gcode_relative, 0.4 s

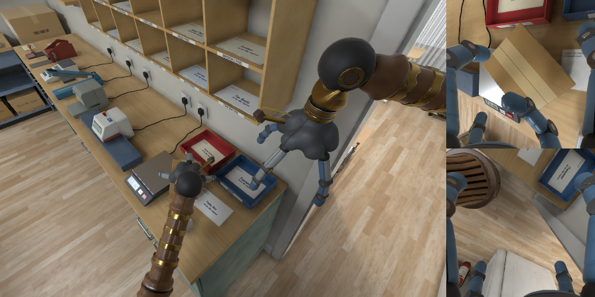R 477 -163 457, 6 11 -99, 56 -83 -5, 195, tips 0 -110 179, 109 0 179, 0 109 179, -109 0 179. L 666 161 159, 66 20 -73, 6 -98 -21, 195, tips 0 114 178, 72 0 179, 0 -107 179, 16 0 128. Camera 117 -1 896, 69 1 -72, 2 -100 0

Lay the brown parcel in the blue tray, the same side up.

T2 G91 G1 X9.9 Y5.9 Z-16.7 A0.3 B-0.8 C0.2 S195.3
T2 M100 (ring) 4.9 0.0 -8.1
